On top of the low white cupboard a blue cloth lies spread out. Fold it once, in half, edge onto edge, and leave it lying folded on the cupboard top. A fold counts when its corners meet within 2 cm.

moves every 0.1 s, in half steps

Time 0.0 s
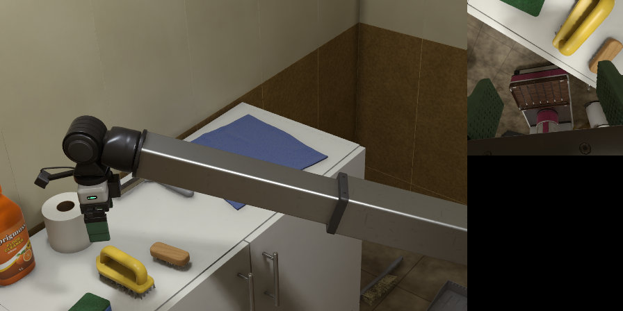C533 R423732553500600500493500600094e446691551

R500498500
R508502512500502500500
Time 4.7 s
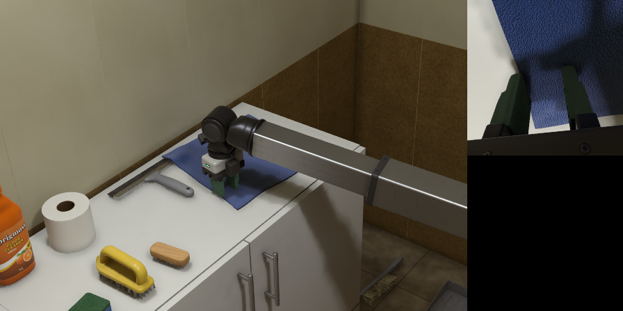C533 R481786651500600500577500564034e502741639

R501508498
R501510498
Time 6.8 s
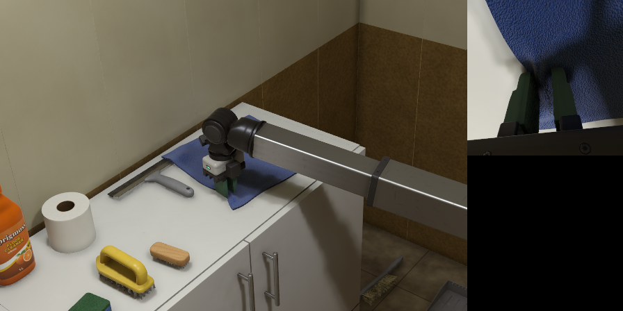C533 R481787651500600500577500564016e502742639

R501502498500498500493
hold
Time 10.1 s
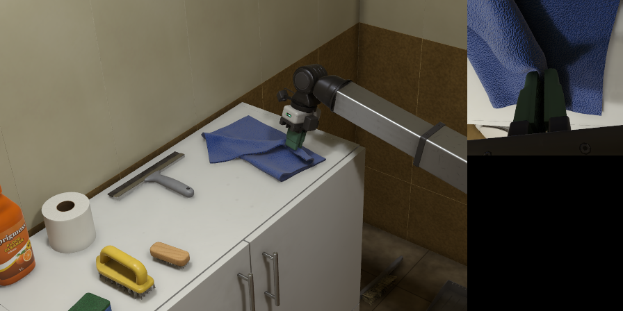C533 R527781687473595486574530560004e556738676

R510530506498500504500
R504516502
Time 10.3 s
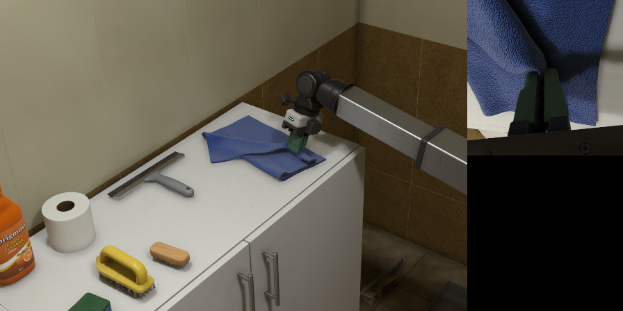C533 R528784688472595485574531560004e558741677

hold
R501498498
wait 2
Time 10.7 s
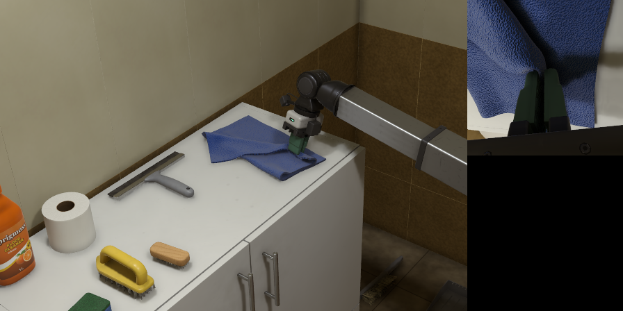C533 R528784688472595485574531560004e558742678

hold
R499496497500500500526
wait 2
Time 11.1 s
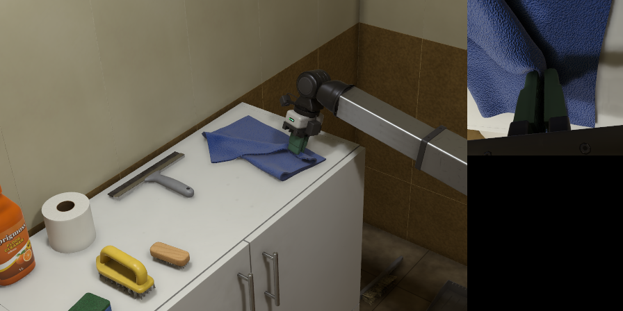C533 R528784688472595485574531560007e558742678

hold
hold
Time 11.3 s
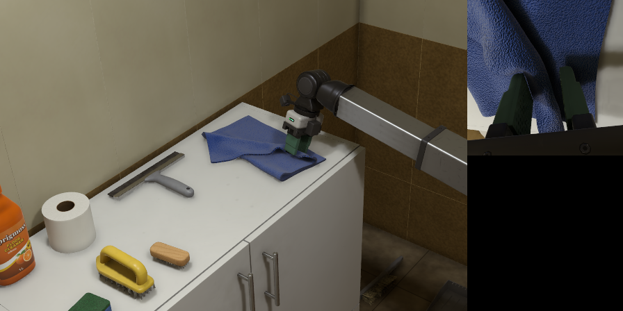C533 R528784688472595485574531560030e558742678

hold
R500494500500500500504
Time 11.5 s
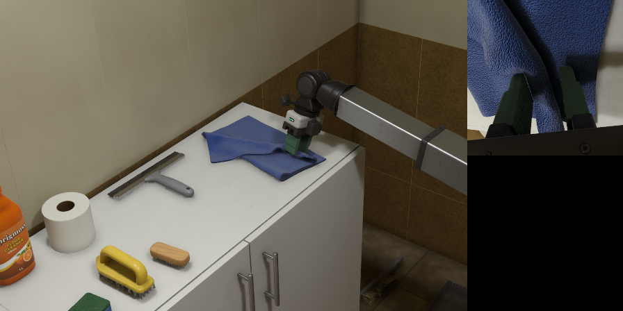C533 R528784688472595485574531560030e558742678

R498476504
R495454507
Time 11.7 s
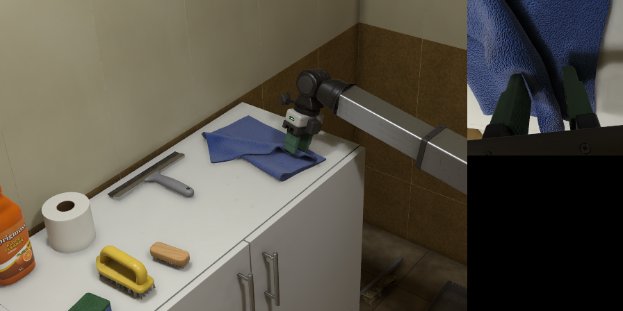C533 R528782688472595485574531560034e558740678

R473438508504496495500
R445434508506490490500
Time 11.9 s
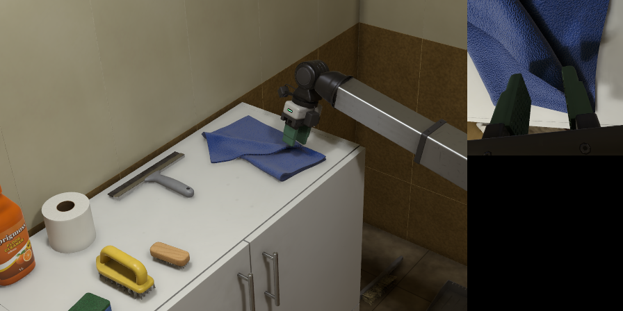C533 R526776689474595486574529561034e555734679

R422444505507488488500
R412462505509490489500
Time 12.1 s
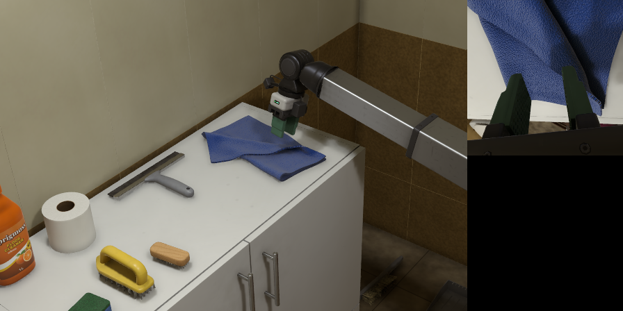C533 R517770690479597487572524565034e545728680

R405476500508490490500
R403486499506490490500
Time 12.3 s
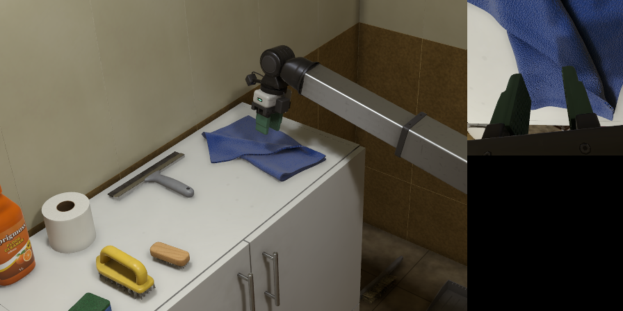C533 R507767691483598490570519568034e533725680

R403494499506490490500
R402502501508490490500
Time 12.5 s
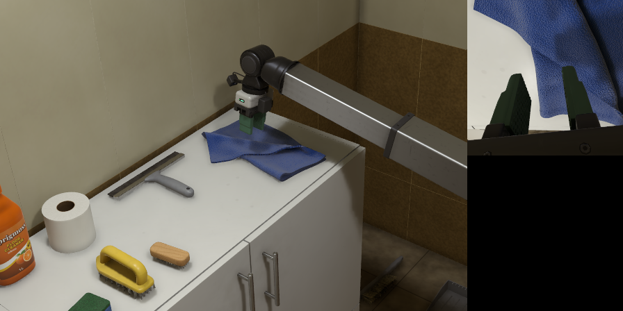C533 R497767691488599491568515571034e521724679

R403512499508490490500
R409522499508490490500
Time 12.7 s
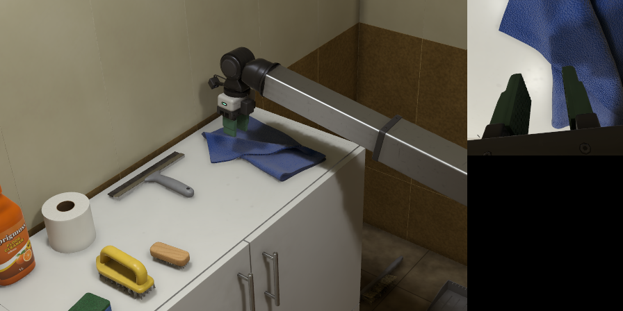C533 R486768691492599494566510574034e509725679

R425530499509488489500
R441534502509488489500
